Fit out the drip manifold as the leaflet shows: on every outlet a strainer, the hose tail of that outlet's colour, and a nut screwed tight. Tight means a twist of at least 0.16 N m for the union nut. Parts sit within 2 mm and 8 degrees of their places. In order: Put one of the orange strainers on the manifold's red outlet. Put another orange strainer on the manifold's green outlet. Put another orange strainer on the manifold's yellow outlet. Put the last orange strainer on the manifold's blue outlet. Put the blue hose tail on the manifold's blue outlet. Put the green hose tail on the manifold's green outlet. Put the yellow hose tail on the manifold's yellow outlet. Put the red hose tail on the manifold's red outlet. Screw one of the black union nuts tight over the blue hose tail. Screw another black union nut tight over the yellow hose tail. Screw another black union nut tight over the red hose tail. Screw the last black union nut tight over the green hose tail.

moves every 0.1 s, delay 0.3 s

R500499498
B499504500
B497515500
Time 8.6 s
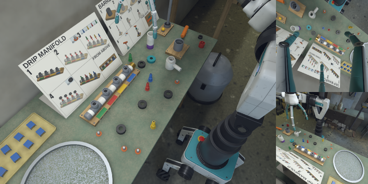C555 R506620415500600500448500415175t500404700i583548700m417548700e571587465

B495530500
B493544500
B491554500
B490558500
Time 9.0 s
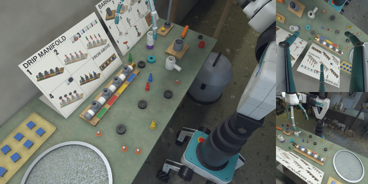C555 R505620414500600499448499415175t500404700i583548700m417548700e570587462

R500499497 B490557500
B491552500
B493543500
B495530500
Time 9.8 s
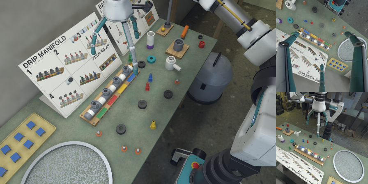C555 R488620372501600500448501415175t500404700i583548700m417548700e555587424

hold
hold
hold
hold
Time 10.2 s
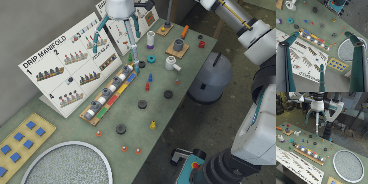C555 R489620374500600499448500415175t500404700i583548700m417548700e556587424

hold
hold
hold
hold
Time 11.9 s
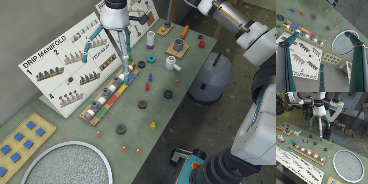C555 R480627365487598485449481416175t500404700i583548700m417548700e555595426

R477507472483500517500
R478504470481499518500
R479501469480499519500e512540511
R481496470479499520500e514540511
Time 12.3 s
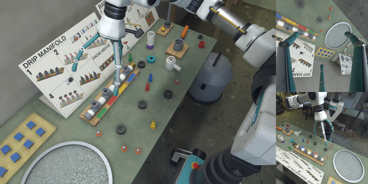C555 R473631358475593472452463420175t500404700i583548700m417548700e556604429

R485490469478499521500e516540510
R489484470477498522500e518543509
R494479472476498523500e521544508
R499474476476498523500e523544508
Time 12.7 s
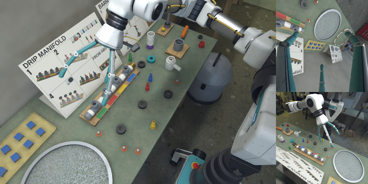C555 R463631345456575451465435432175t500404700i583548700m417548700e559616432

R504468480475498524500e525542507
R509463486474498524500e528540507
R514460492474498524500e530538506
R518459500473499524500e532534506
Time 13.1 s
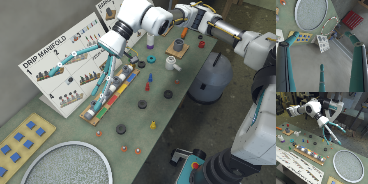C555 R459623335442547434485413452175t500404700i583548700m417548700e565629435

R520458508474499524500e533530506
R522458517474500524500e534525507
R523459525475500524500e533520507
R524461532478501526500e531515506
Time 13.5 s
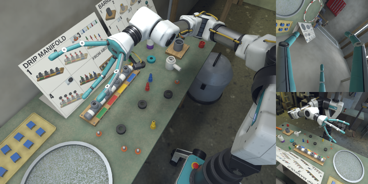C555 R462608332435508424511403480175t500404700i583548700m417548700e574641437

R523462537483503529500e527512505
R523468531492504532500e518508503
R520477519501505532500e508509499
R514487506509506530500e499509496
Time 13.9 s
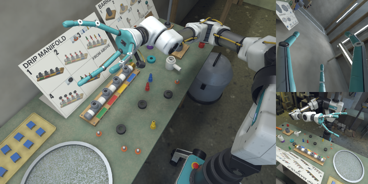C555 R469591340438469428538408507175t500404700i583548700m417548700e584650438

R509496494514506527500e492508494
R504505486518507524500e489508492
R501513480521507522500e488508491
R499521476523507520500e488508491
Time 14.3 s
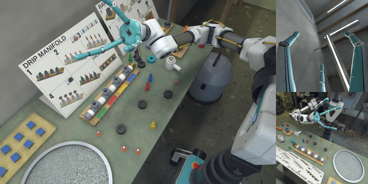C555 R477581349449447432568427506175t500404700i583548700m417548700e588653438

R497528472524506518500e487507491
R494535471525505517500e487507491
R492541470526505515500e487506491
R491547468528504513500e486504491
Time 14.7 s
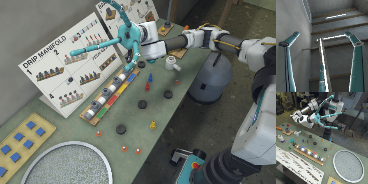C555 R478584344457451424584448486175t500404700i583548700m417548700e584655435

R491551466529502511500e485502492
R492554463529498507500e481497492
R496556457530493502500e475489493
R504554452531488493500e468477494
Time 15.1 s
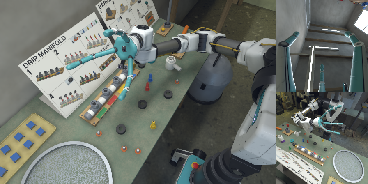C555 R476599334460467415590471468175t500404700i583548700m417548700e579658432

R514548451532485485500e463465495
R522539456531485478500e463455496
R527533465530487474500e465449496
R528528475529491472500e468446496
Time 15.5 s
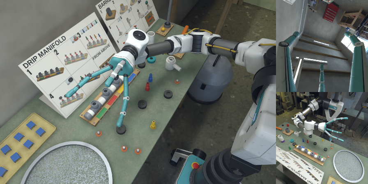C555 R475619319466495406593486467175t500404700i583548700m417548700e571656429

R527525485530496472500e471446495
R525523494530500473500e475446494
R522522501531504475500e478447492
R518520508531507478500e481449490
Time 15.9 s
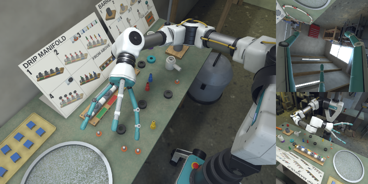C555 R484634307485533407592471475175t500404700i583548700m417548700e559641427

R515518513531510480500e484451489
R512515518530512483500e487453489
R509512522529514485500e490454489
R507509524528516488500e492458489
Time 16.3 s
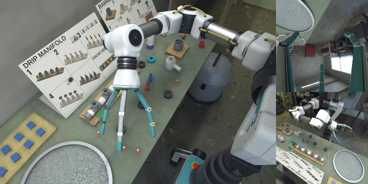C555 R492643307497562421582457463175t500404700i583548700m417548700e551623425

R505506525527517491500e493461488
R504503526525517493500e495465489
R502500525523516495500e496468489
R501498525521516496500e499470491
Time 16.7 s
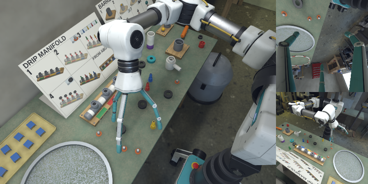C555 R496651317503587450564460434175t500404700i583548700m417548700e547608421

R501496523519515497500e499474491
R501495521517514498500
R501495518515512499500
R500495515512510500500
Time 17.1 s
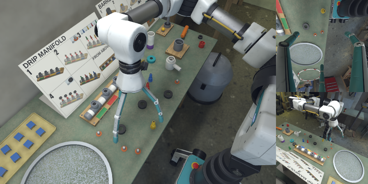C555 R497652327502597475547477415175t500404700i583548700m417548700e546596417

R500495512510509500500
R500495509508507501500
R500496506506505500500
hold
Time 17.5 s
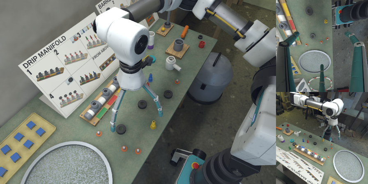C555 R497651335501600490534491406175t500404700i583548700m417548700e546589414

hold
hold
hold
hold
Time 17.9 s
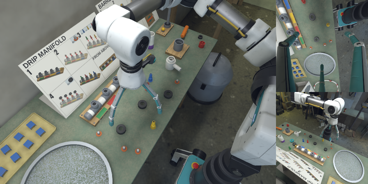C555 R497650339500600499526499404175t500404700i583548700m417548700e546585413

hold
R500499497
hold
hold
R501499498
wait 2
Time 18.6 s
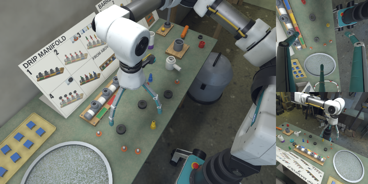C555 R497650339500600500526500404175t500404700i583548700m417548700e546585413

hold
R501503496t500503500i497498500m503498500
R501507493501500501500t500509500i492496500m508496500
R502514490t500512500i490494500m510494500
R503519487500499501500t500511500i490494500m510494500
R504523485t500511500i491494500m510494500
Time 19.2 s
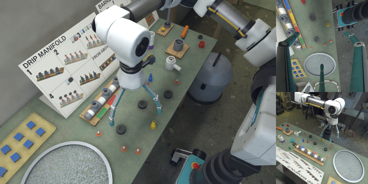C555 R497650339500600500526500404175t500405700i582547700m418547700e546585413

R504526483500498500500t500511500i490495500m510495500
R504528482t500511500i490495500m510495500
R504529481t500511500i490495500m510494500
R504529482500499500500t500511500i491494500m509494500
